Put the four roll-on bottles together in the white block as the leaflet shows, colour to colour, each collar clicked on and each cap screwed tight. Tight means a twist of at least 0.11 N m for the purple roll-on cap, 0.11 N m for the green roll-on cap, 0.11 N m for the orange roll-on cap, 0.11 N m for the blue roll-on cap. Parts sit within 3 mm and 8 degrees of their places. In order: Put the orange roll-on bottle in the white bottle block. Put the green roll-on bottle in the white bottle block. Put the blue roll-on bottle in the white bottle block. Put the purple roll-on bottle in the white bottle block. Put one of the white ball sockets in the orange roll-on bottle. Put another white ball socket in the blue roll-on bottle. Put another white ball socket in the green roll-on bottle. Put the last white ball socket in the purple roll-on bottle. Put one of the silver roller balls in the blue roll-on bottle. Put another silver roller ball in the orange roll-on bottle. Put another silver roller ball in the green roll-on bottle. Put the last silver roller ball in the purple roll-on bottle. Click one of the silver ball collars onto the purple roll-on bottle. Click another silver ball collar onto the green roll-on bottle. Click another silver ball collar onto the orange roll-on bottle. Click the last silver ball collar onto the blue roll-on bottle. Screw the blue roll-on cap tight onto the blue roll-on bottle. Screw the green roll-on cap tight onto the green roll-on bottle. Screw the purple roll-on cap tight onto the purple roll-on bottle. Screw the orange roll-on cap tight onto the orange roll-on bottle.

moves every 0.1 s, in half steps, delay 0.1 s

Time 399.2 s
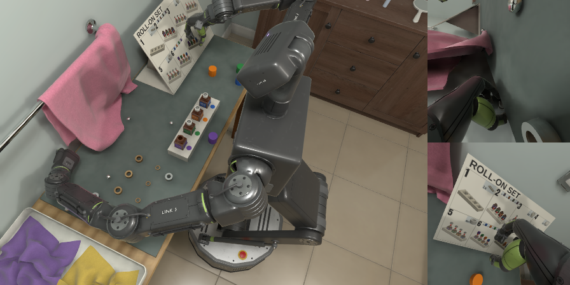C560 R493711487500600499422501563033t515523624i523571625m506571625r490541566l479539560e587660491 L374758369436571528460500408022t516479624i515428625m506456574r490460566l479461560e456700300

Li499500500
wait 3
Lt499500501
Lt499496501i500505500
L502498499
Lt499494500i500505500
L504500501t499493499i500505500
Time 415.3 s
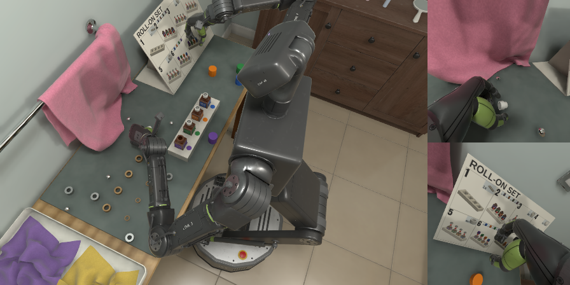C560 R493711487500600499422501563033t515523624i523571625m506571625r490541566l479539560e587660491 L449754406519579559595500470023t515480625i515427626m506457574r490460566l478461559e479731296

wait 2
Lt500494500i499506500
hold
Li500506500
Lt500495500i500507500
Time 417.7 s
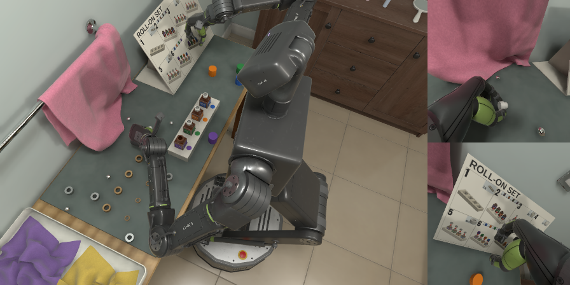C560 R493711487500600499422501563033t515523624i523571625m506571625r490541566l479539560e587660491 L449754406519579558595500470007t515470624i516440626m507456564r490459558l479459552e479731296

hold
L501492498m500499499r499499499l500499499
L501482498
L501466496499502502500
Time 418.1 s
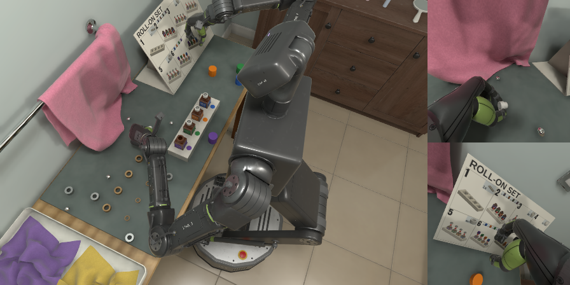C560 R493711487500600499422501563033t515523624i523571625m506571625r490541566l479539560e587660491 L449753406519579558595500470008t515470624i516440626m507455563r490458556l478458551e479731296

L502454492497504505500
L507452489491508510500
L513456489485512517500
L517462490481516518500
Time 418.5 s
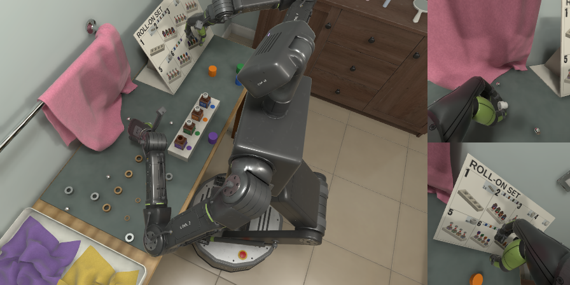C560 R493711487500600499422501563033t515523624i523571625m506571625r490541566l479539560e587660491 L450744405517582554594504465008t515470624i516440626m507455563r490458556l478458551e475728296

L517468490481516518500e467466506
L515472489480516520500
L514474487480516520500
L516472488483516518500
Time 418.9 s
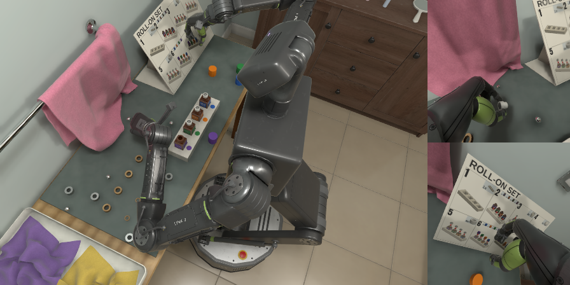C560 R493711487500600499422501563033t515523624i523571625m506571625r490541566l479539560e587660491 L453738402509591540588511454008t515470624i516440626m507455563r490458556l478458551e469721298

L516472488483516518500
L516474488481516518500
L516474488481516518500
L518474488483516518500
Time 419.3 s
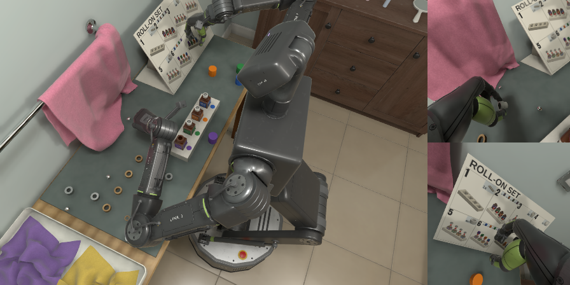C560 R493711487500600499422501563033t515523624i523571625m506571625r490541566l479539560e587660491 L456733400500597526580516442008t515470624i516440626m507455563r490458556l478458551e464716299

L520478489482514520500
L521480489482514520500
L523482490481516518500
L525486490481516518500
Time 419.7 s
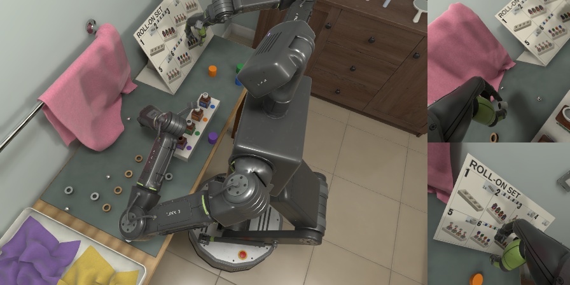C560 R493711487500600499422501563033t515523624i523571625m506571625r490541566l479539560e587660491 L459728397488598514570518431008t515470624i516440626m507455563r490458556l478458551e461710303

L530490489483516518500
L534496488483516518500
L536498489482516520500
L538500489480516520500e489480534
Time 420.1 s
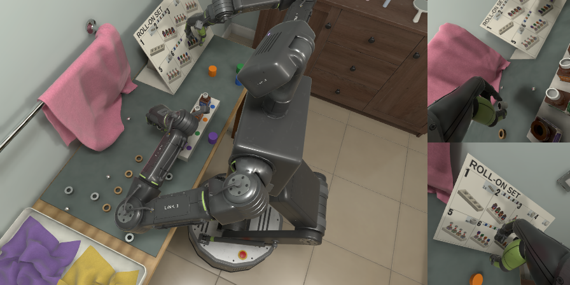C560 R493711487500600499422501563033t515523624i523571625m506571625r490541566l479539560e587660491 L466727395475597502558517421008t515470624i516440626m507455563r490458556l478458551e458706307

L538502489481514518500
L539502492483514518500
L539504492483516518500
L538504489481516518500
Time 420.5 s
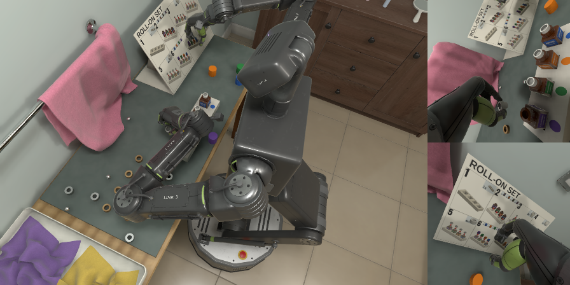C560 R493711487500600499422501563033t515523624i523571625m506571625r490541566l479539560e587660491 L473728393461592493547513413008t515470624i516440626m507455563r490458556l478458551e456703315

L536506489481514518500
L536508489483512516500
L532510488488510513500
L523510490494506507500
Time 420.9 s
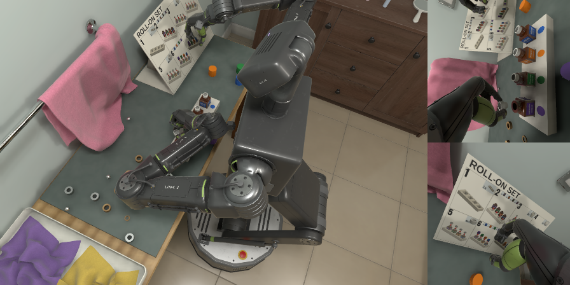C560 R493711488500600499422501563033t515523624i523571625m506571625r490541566l479539560e587660491 L481729390449585486536507407008t515470624i516440626m507455563r490458556l478458551e457701324

L514510493498502501500
L505506495
hold
L501500498
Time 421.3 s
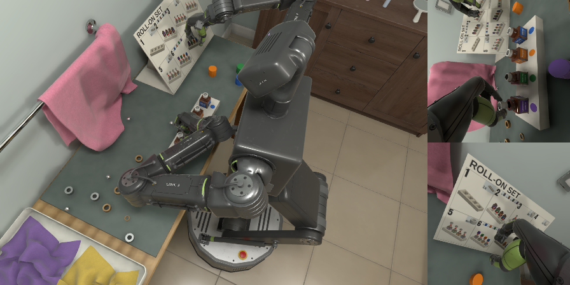C560 R493711487500600499422500563033t515523624i523571625m506571625r490541566l479539560e587660491 L483731389447583486534506406008t515470624i516440626m507455563r490458556l478458551e458702326

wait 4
L501500498
L500504500
L498506499
L501506498
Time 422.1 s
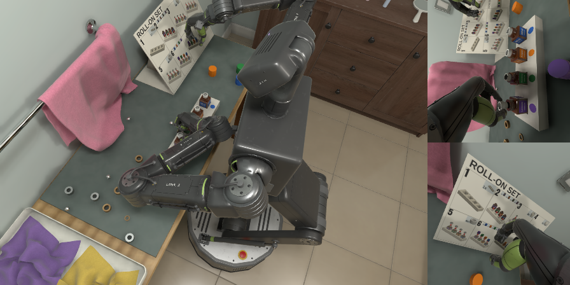C560 R493711487500600499422500563033t515523624i523571625m506571625r490541566l479539560e587660491 L483732389447583486534506406008t515470624i516440626m507455563r490458556l478458551e458703326

L501506498
L502508501e499496504
L500508500
L500506500
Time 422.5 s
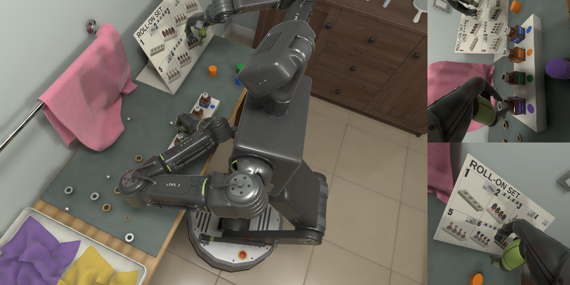C560 R493711487500600499422500563033t515523624i523571625m506571625r490541566l479539560e587660491 L483734390447583485534506406008t515470624i516440626m507455563r490458556l478458551e458703326

L501506498
L501504498
L499504498
hold
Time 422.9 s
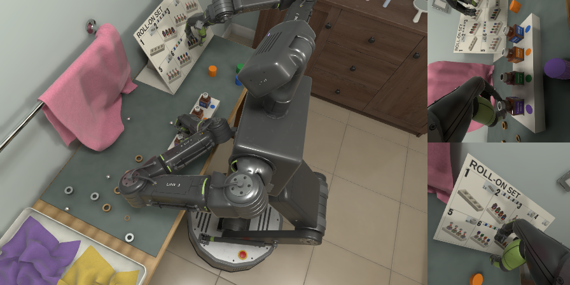C560 R493711487500600499422500563033t515523624i523571625m506571625r490541566l479539560e587660491 L483735390447583486534506406008t515470624i516440626m507455563r490458556l478458551e458703326

L501498498t503489497r500499500
hold
hold
hold
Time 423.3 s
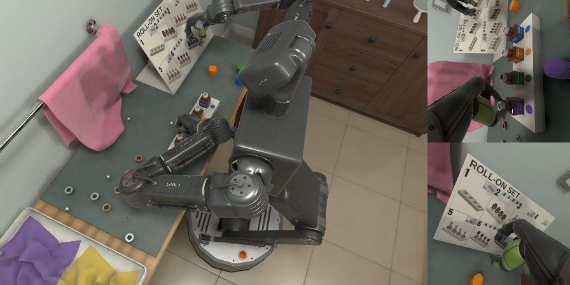C560 R493711487500600499422501563033t515523624i523571625m506571625r490541566l479539560e587660491 L483735390447583485534506406008t515470624i516440626m507455563r490457556l478458551e458703326

hold
hold
Lt503490497i501509497
Lt501495499i500504499
Lt500501500i500499500
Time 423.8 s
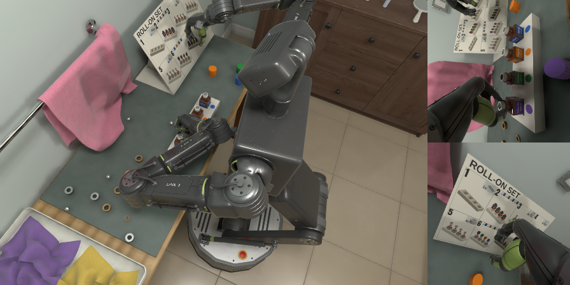C560 R493711487500600499422500563033t515523624i523571625m506571625r490541566l479539560e587660491 L483735390447583485534506406008t515470624i516440626m507455563r490457556l478458551e458703326

Lt500502500i500498500
Lt500504500i500496500
Lt501510500i500488500m500501503r500502502l500501502
Lt501511500i500490500r500501504l500501503
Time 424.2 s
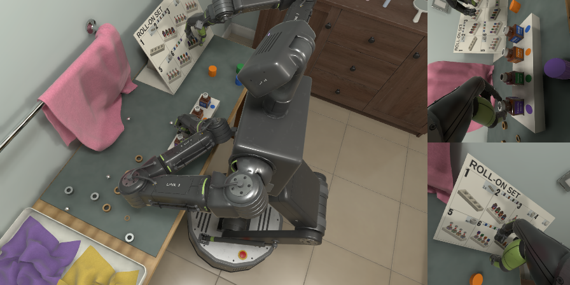C560 R493711487500600499422501563033t515523624i523571625m506571625r490541566l479539560e587660491 L483735390447583485534506406013t515473624i516437626m507455563r490457556l478458551e458703326

Lt500506500m500501508r500502507l501502506
Lt500499500m500501508l500501503
Lm499501507r500500504
Lm499500504r500500502l500500502
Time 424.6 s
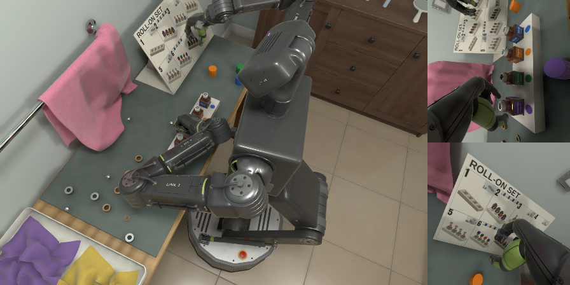C560 R493711487500600499422500563033t515523624i523571625m506571625r490541566l479539560e587660491 L483735390447583486534506406023t515480624i516428626m507456571r490459563l478460556e458703326

Lr500500502
Lm500500501r500500502
L498492499i499501500r500500502l500500502
L499482498r500501501
L501476498
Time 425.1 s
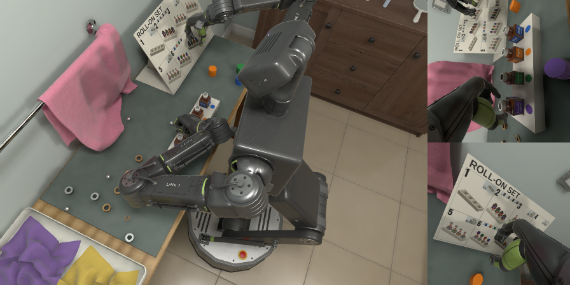C560 R493711487500600499422501563033t515523624i523571625m506571625r490541566l479539560e587660491 L483735390447583485535506406022t515479624i515427626m506457574r490459565l478460558e458703326

L502474501l501501501
L502480499
L501490498
hold
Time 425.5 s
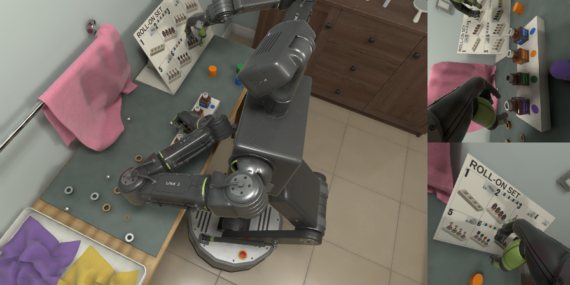C560 R493711487500600499422501563033t515523624i523571625m506571625r490541566l479539560e587660491 L483730390447583485535506406022t515479624i515428626m506457574r490460566l479461560e457701327

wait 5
L500500500
hold
hold
L501498498500502500500t499499500i500501500
L498496499501504498500
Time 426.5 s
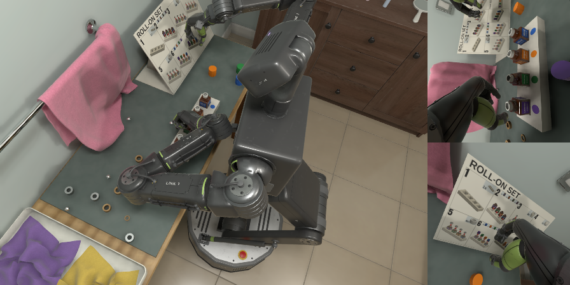C560 R493711487500600499422501563033t515523624i523571625m506571625r490541566l479539560e587660491 L483730390447583485534506406022t515479624i515428626m506457574r490460566l479461560e457701327

L494494500500504494500t500499500
L486490507499508489500
L480488513500514484500
L475490518501518480500
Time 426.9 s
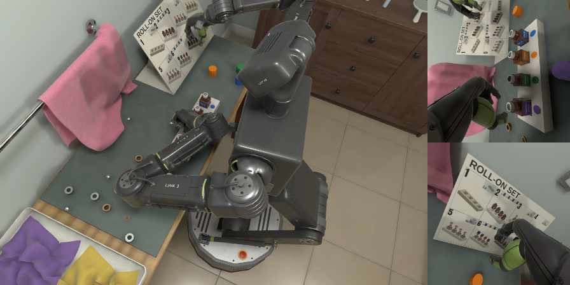C560 R493711487500600499422500563033t515523624i523571625m506571625r490541566l479539560e587660491 L482729391450586487531504405020t515478624i515428626m506457574r490460566l479461560e456700324

L474492522502520478500
L476498527502520478500
L479504532500520475500
L484510537500520475500
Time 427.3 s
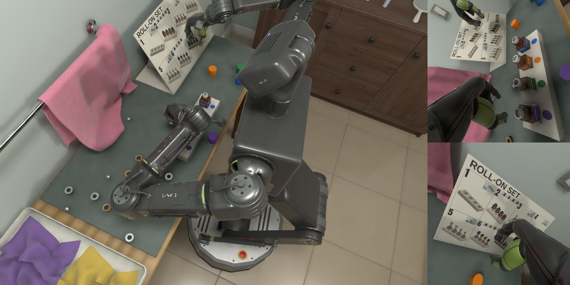C560 R493711487500600499422500563033t515523624i523571625m506571625r490541566l479539560e587660491 L477728397463593493517500402020t515478624i515428626m506457574r490460566l479461560e455699315

L486512540502520476500
L486516540502520476500
L486518538502520478500
L488520538502520478500
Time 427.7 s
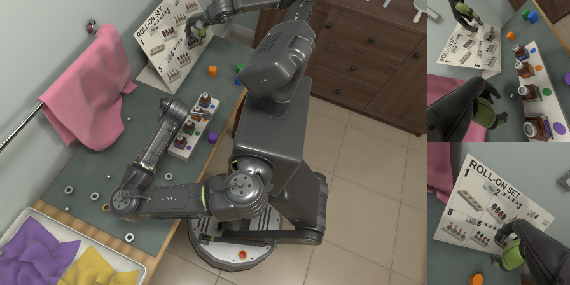C560 R493711488500600499422501563033t515523624i523571625m506571625r490541566l479539560e587660491 L474732406480598498502498400020t515478624i515428626m506457574r490460566l479461560e455699314

L488524538502520478500
L491538533501518480500
L492552525502512484500e511520515
L496554514502506492500
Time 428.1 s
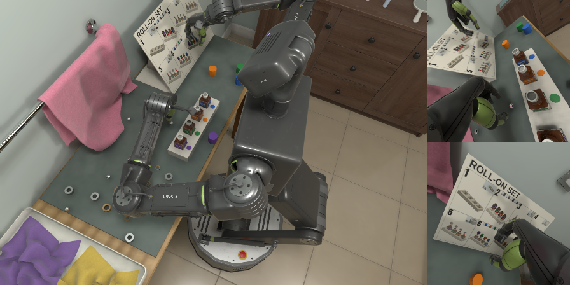C560 R493711488500600499422501563033t515523624i523571625m506571625r490541566l479539560e587660491 L472738414496600500487499401020t515478624i515428626m506457574r490460566l479461560e456702317

L499548502501502498500
L501534496
L499520498
hold
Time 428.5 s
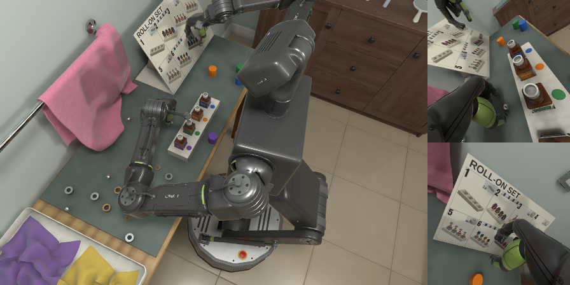C560 R493711487500600499422501563033t515523624i523571625m506571625r490541566l479539560e587660491 L471748416500600500484500401020t515478624i515428626m506457574r490460566l479461560e458707318

hold
hold
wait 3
L501496496
hold
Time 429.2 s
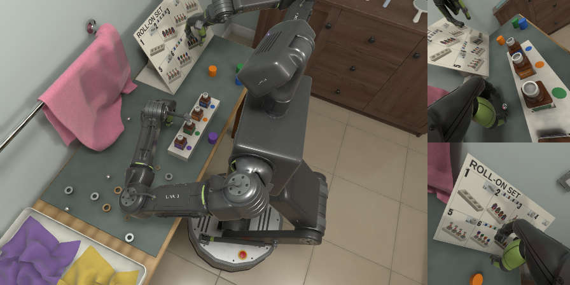C560 R493711487500600499422501563033t515523624i523571625m506571625r490541566l479539560e587660491 L471750416500600500484500401020t515478624i515428626m506457574r490460566l479461560e459707318

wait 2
L500500500
L500502500
L502504501
L502506501
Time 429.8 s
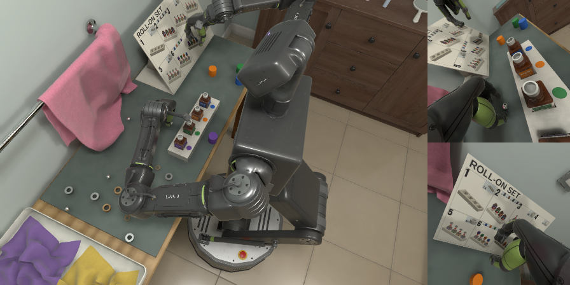C560 R493711487500600499422501563033t515523624i523571625m506571625r490541566l479539560e587660491 L471750416500600500484500401020t515478624i515428626m506457574r490460566l479461560e459707318

L500508500
L500510500
L500510500
L500510500
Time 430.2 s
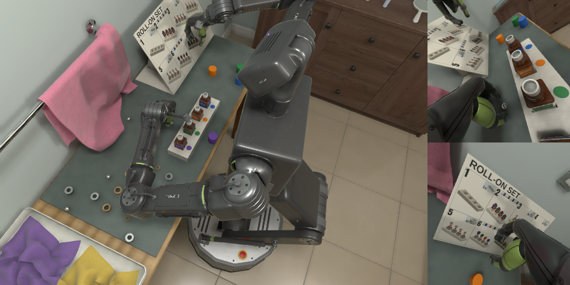C560 R493711487500600499422501563033t515523624i523571625m506571625r490541566l479539560e587660491 L471752417500600500484500401020t515478624i515428626m506457574r490460566l479461560e459708318

L500510500
L501508498
L501504498
L501502498
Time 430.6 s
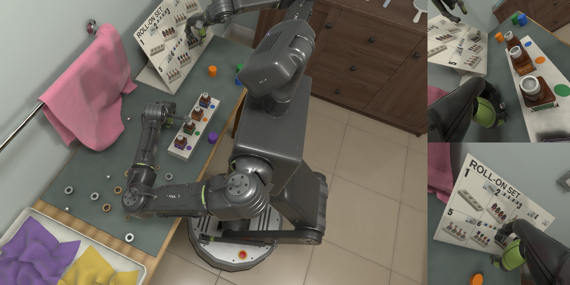C560 R493711487500600499422501563033t515523624i523571625m506571625r490541566l479539560e587660491 L471754417500600500484500401020t515478624i515428626m506457574r490460566l479461560e460709318

hold
L501498498
Li500501499
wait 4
Lt500499500i500499501
Lt500495500i500503501
hold
Lt500495500i500506500
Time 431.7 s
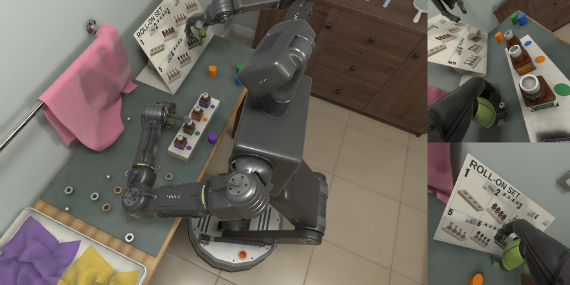C560 R493711487500600499422501563033t515523624i523571625m506571625r490541566l479539560e587660491 L470755417500600500484500401019t515476624i515429626m506457574r490460566l479461560e460709318

Lt500496500i500507499
Lt500496500i500507499
Lt500496500i500506500
Lt500496500i500504500
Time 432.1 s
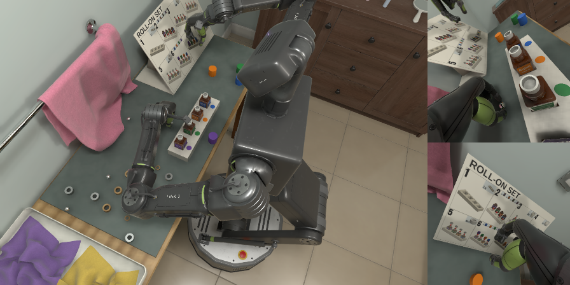C560 R493711487500600499422501563033t515523624i523571625m506571625r490541566l479539560e587660491 L470755417500600500484500401009t515471624i515436625m506457574r490460566l479461560e460709318

Lt500496500i501504500
Lt500496500i501506500
Lt500499499i500502499
Lt500495498i500506498m500500499r500499499l500500499
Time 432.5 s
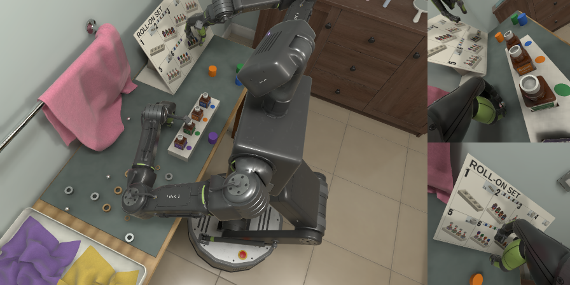C560 R493711487500600499422501563033t515523624i523571625m506571625r490541566l479539560e587660491 L470755417500600500484500401005t515468625i516440626m506457574r490460566l479461560e460709318

Lt501491497i501508497m500500497r500500497l500500497
Ll501500497
Lm500500497r500500497
Lm500500497r500500497l501499497
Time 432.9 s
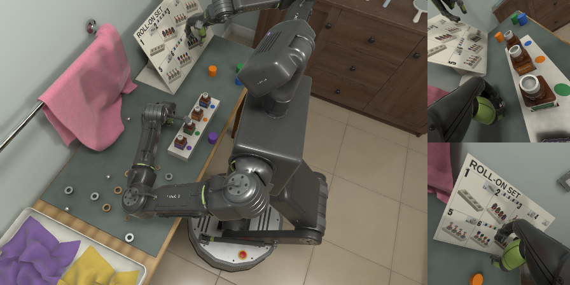C560 R493711487500600499422501563033t515523624i523571625m506571625r490541566l479539560e587660491 L470755417500600500484500401003t515467624i516441625m506456572r490460563l479461557e460709318

Lm500500497
Lm500500497r500500497
Lm500500497r500499497l500500498
hold
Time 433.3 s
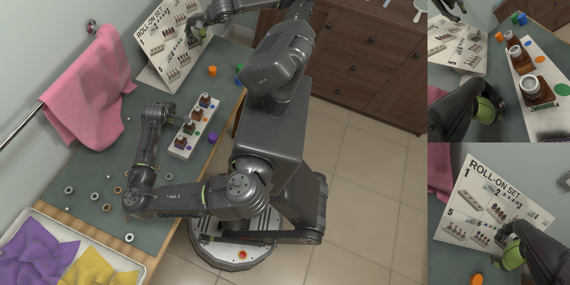C560 R493711487500600499422501563033t515523624i523571625m506571625r490541566l479539560e587660491 L470755417500600500484500401004t515467624i516441625m506456568r490460560l479460554e460709318

Lm500500497r500499497l500500498
hold
Lm500500497r500499498l500499498
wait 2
L502492499m500499499r499498499l500499500
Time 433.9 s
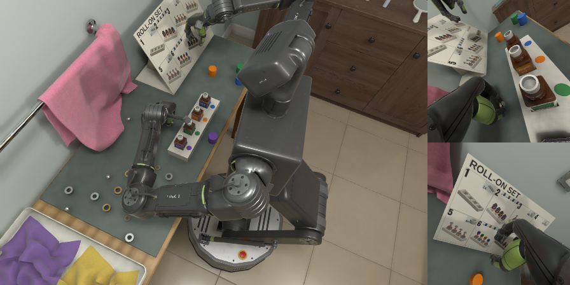C560 R493711487500600499422501563033t515523624i523571625m506571625r490541566l479539560e587660491 L470755417500600500484500401004t515467624i516441625m506456564r490458556l478459551e460709318

L502482501
L501466502
L503454503
L506444502
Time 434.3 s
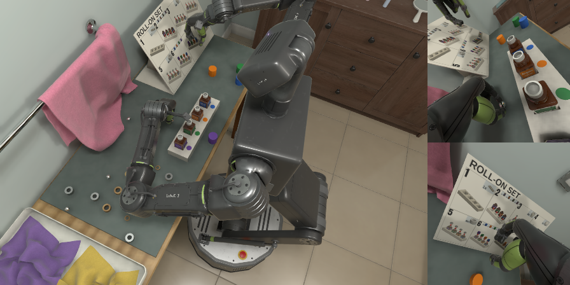C560 R493711487500600499422501563033t515523624i523571625m506571625r490541566l479539560e587660491 L471750418500600500484500401004t515467624i516441625m506455563r490457556l478458551e459708319

L506438502
L507436506500498500500
L510440511500496500500
L522452520499488502500
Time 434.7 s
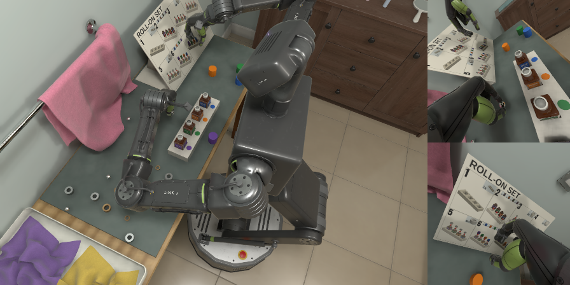C560 R493711487500600499422501563033t515523624i523571625m506571625r490541566l479539560e587660491 L472737419500600500485500401004t515467624i516441625m506455563r490457556l478458551e457702321

L536462528499480502500
L543472532501474502500
L545480532501472504500
L548484529499472504500e510482556
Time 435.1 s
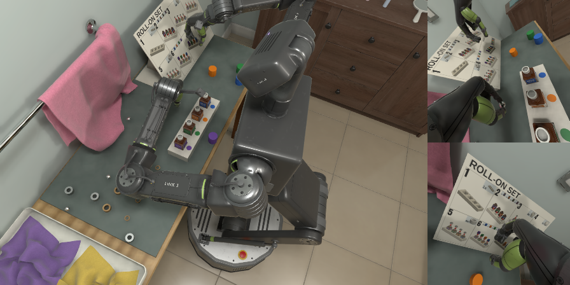C560 R493711488500600499422501563033t515523624i523571625m506571625r490541566l479539560e587660491 L479730426498600500501500400004t515467624i516441625m506455563r490457556l478458551e457699329

L551486528499472504500e506460557
L550486530501472504500e505444561
L550488532501474502500e510438565
L553494528499478502500e517450562
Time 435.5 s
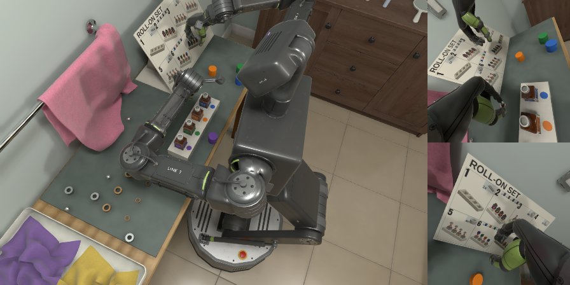C560 R493711487500600499422501563033t515523624i523571625m506571625r490541566l479539560e587660491 L490727433496600499522500402004t515467624i516441625m506455563r490457556l478458551e458691341

L554502522499484502500
L552508516
L543508511
L528510505
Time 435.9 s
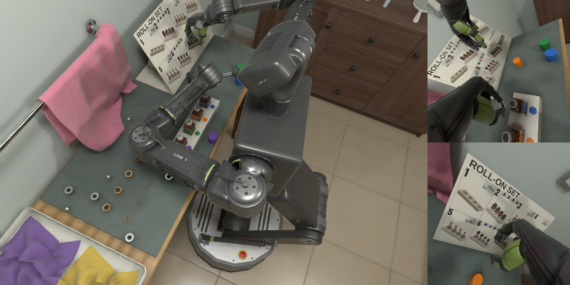C560 R493711488500600499422501563033t515523624i523571625m506571625r490541566l479539560e587661491 L501728438495600498531500405004t515467624i516441625m506455563r490457556l478458551e463686353

L515510500e510518509
hold
hold
L501498498
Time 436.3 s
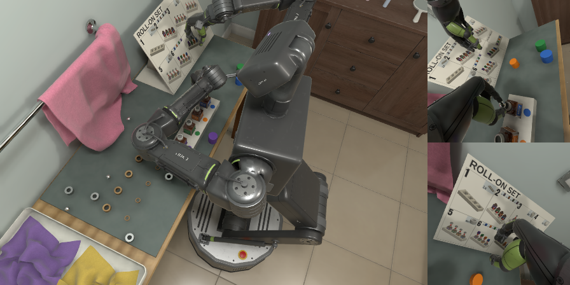C560 R493711487500600499422501563033t515523624i523571625m506571625r490541566l479539560e587661491 L503730438495600498531500405004t515467624i516441625m506455563r490457556l478458551e465688355

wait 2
L503500497
hold
L503500497
L504502499
L502504499
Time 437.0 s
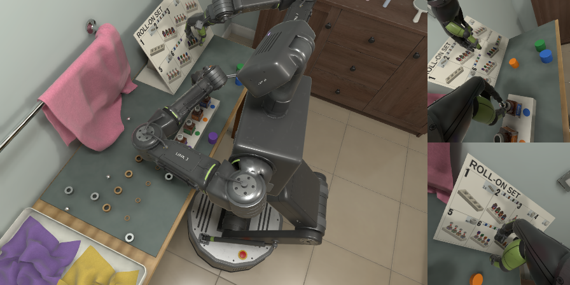C560 R493711487500600499422501563033t515523624i523571625m506571625r490541566l479539560e587660491 L504731438495600498531500405004t515467624i516441625m506455563r490457556l478458551e465688355

L501504498
L501504498
L501502498
L501500498
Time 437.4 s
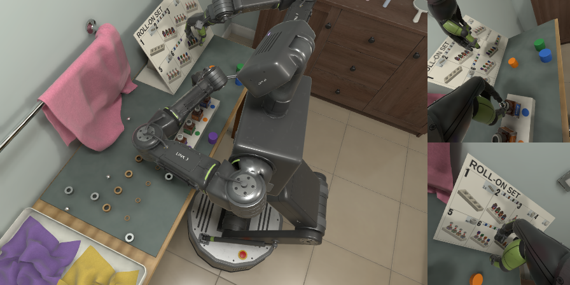C560 R493711487500600499422501563033t515523624i523571625m506571625r490541566l479539560e587660491 L504732438495600498531500405004t515467624i516441625m506455563r490457556l478458551e465689355

L501500498
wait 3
Lt501496499i501504499
Lt500499500i500501500
Lt500502500i500498500
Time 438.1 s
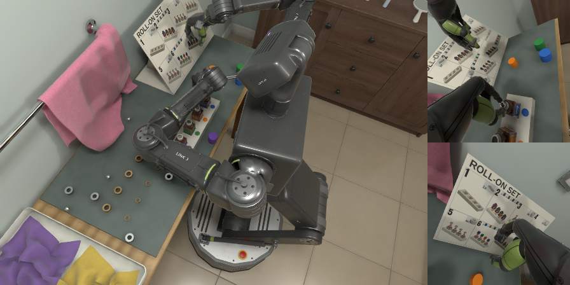C560 R493711487500600499422501563033t515523624i523571625m506571625r490541566l479539560e587660491 L504732438495600498531500405004t515467624i516441625m506455563r490457556l478458551e465689355

Lt500504500i499496500
Lt500510500i499489500m500500502r500501502l500501501
Lm500503504r501503503l500500503
Lm500500505r500501505l500501503
